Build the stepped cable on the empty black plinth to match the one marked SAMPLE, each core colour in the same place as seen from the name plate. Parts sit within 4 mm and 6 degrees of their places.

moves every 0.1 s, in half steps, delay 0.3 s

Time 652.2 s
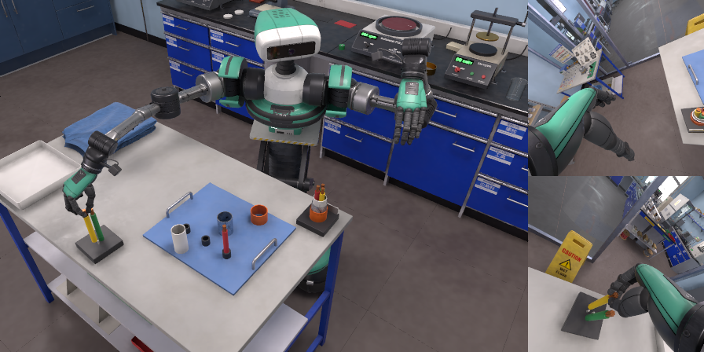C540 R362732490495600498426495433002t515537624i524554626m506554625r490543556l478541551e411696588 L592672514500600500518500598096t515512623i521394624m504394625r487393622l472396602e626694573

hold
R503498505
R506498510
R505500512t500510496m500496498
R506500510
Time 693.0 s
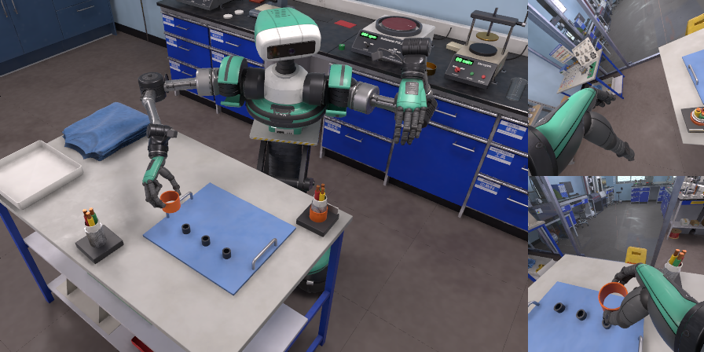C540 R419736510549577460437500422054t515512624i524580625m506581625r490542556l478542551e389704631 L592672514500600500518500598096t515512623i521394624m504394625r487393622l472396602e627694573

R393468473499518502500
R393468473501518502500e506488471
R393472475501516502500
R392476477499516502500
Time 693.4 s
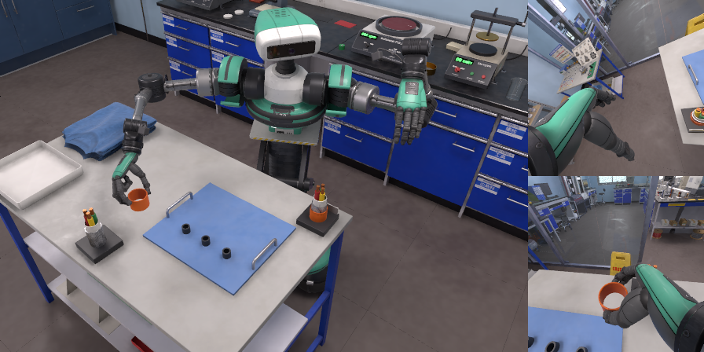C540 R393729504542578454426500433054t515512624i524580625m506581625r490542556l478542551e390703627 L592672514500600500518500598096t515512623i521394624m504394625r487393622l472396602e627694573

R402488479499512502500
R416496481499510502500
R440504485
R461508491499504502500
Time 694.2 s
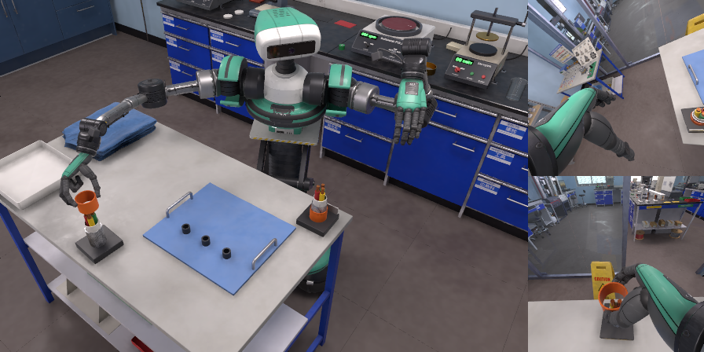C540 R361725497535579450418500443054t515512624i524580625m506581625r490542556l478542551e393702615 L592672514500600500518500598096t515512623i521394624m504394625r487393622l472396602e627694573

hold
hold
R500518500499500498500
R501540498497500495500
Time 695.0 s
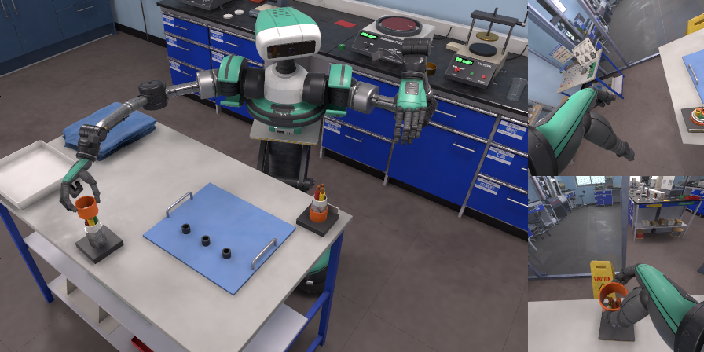C540 R361732496536578449418500443054t514512624i524580625m506581625r490543556l478542551e393703615 L592672514500600500518500598096t515512623i521394624m504394625r487393622l472396602e627694573

R499538502
R500526500
R500522500
R502528501
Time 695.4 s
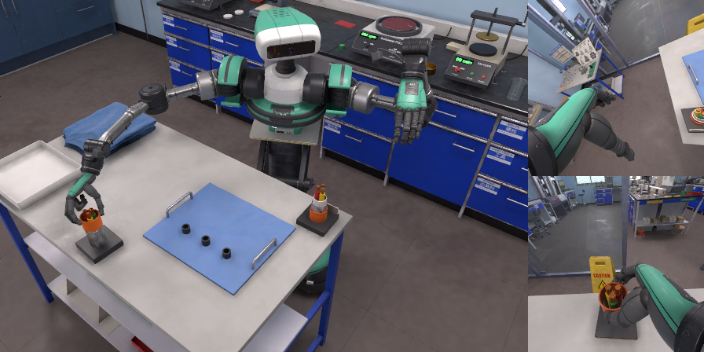C540 R361745496536578449418501443054t514512624i524580625m506581625r490543556l478542551e393708615 L592672514500600500518500598096t515512623i521394624m504394625r487393622l472396602e627694573

R501540502
R503552503
R501558502t502518498m500491499
R500552500e502512492
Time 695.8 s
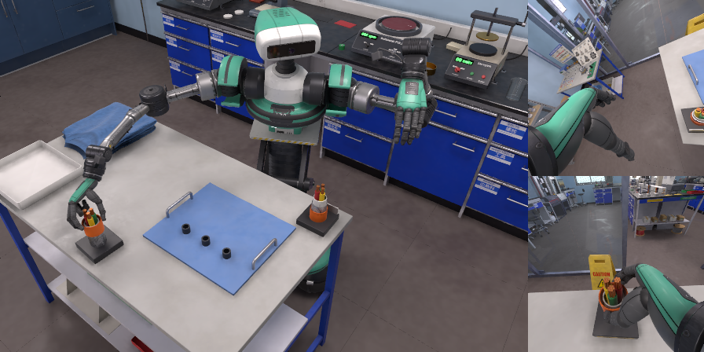C540 R361751496536578449418500443054t514512624i524580625m506581625r490543556l478542551e394709615 L592672514500600500518500598096t515512623i521394624m504394625r487393622l472396602e627694573

R498536499e502506492
R498520499
hold
R501504502
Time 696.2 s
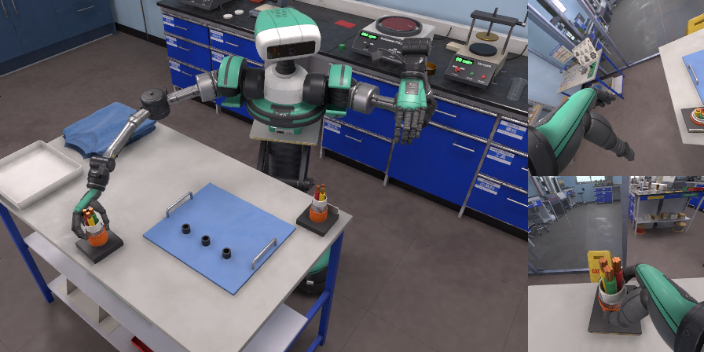C540 R361763496536578449418501443054t515512624i524580625m506581626r490543556l478542551e394713614 L592673514500600500518500598096t515512623i521394624m504394625r487393622l472396602e626694573

hold
hold
R500504500t501514499i499493500m500493499
Rt500505500i500498500m500498500
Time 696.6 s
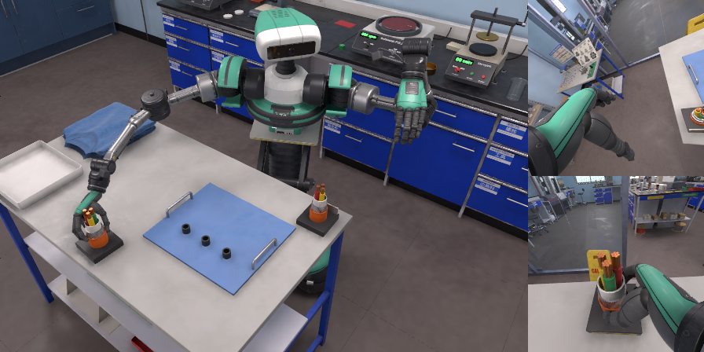C540 R361763496536578448418500443054t515512624i524580625m507581626r490543556l478542551e394713613 L592672514500600500518500598096t515512623i521394624m504394625r487393622l472396602e626694573

Rt500499500i500501500m500501500
R500498500t500499500i500501500m500501500
R500482500t500499500i500502500m500502500
R500458500t500498500i500502500m500502500
R499428502t500495500i500506500m500506500r500499501l500499501
R501408504t500490500i499510500m500510500r500500503
R506398510t500487500i499514500m500514500r500499504l501498505
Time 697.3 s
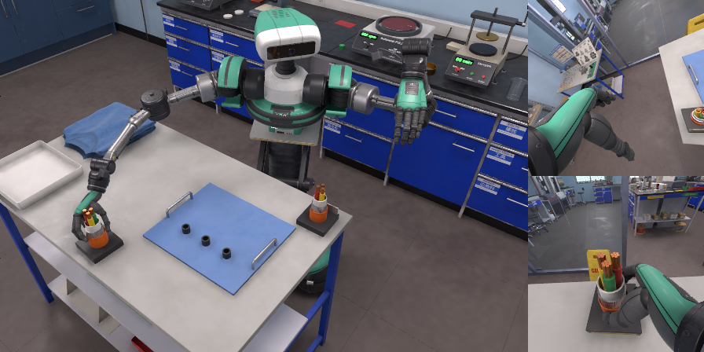C540 R361762496536578449418501443058t515510624i524582625m507583626r490543556l478542551e394713614 L592672514500600500518500598096t515512623i521394624m504394625r487393622l472396602e626694573

R510398515t500490500i500511500r500497504l501499504
R519404530i500506500r500498505
R529414545r500500504l500499504
R537430560r500501503l500499504
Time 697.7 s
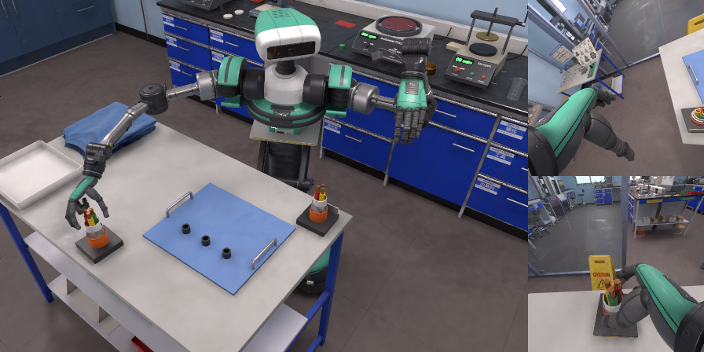C540 R361745497536578448418500443079t515500625i524593626m507594626r490542559l478540553e393707616 L592672514500600500518500598096t515512623i521394624m504394625r487393622l472396602e626694573

R543446568r500500502
R544466566r500500502
R538480556
R530490541r500500501
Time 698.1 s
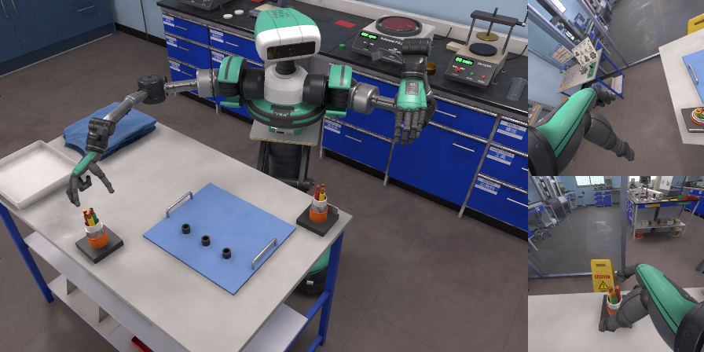C540 R367727506536578448418500443090t515494624i524599626m507599626r490541564l478539558e390703627 L592672514500600500518500598096t515512623i521394624m504394625r487393622l472396602e626694573

R523494529
R513498514
R505500505
hold
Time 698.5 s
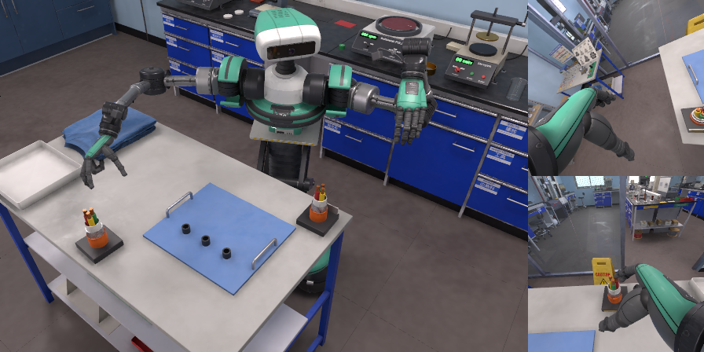C540 R374722517535578448418500443090t515494624i524599626m507599626r490541566l478539559e389701640 L592672514500600500518500598096t515512623i521394624m504394625r487393622l472396602e626694573

hold
hold
hold
hold
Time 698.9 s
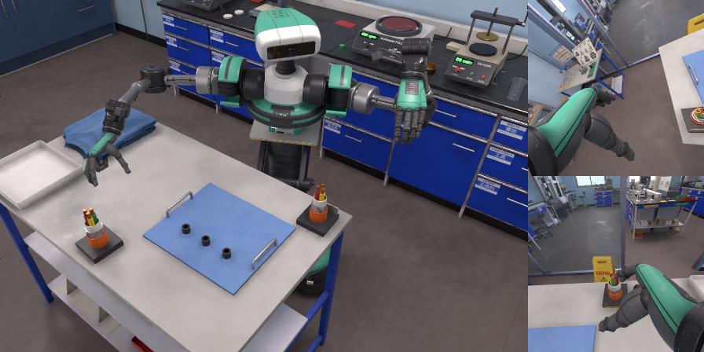C540 R376722519536578449418500443090t515494624i524599626m507599626r490541566l478539559e389701642 L592672514500600500518500598096t515512623i521394624m504394625r487393622l472396602e626694573

hold
hold
hold
hold
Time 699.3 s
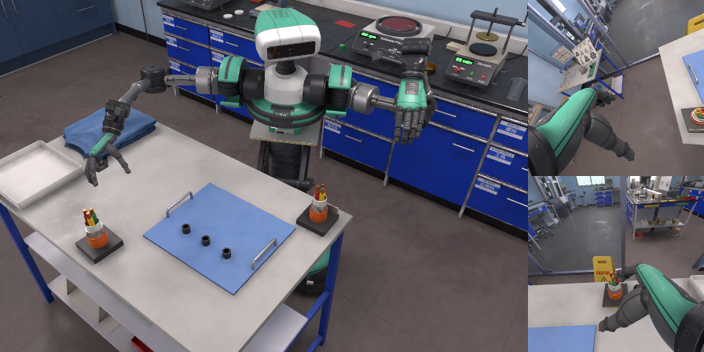C540 R376722519536578449418500443090t515494624i524599626m507599626r490541566l478539559e389701642 L592672514500600500518500598096t515512623i521394624m504394625r487393622l472396602e626694573

hold
hold
hold
hold
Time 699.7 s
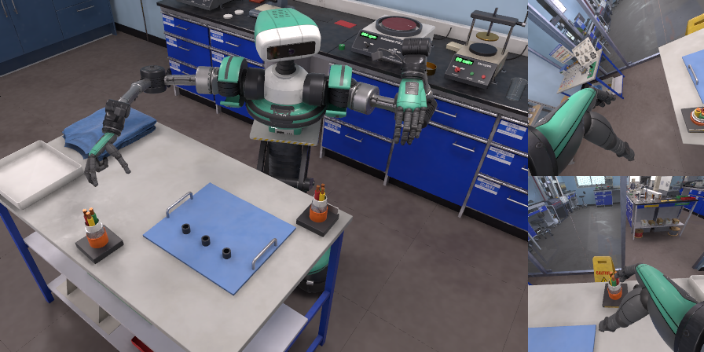C540 R376722519536578449418500443090t515494624i524599626m507599626r490541566l478539559e389701642 L592672514500600500518500598096t515512623i521394624m504394625r487393622l472396602e626694573

done
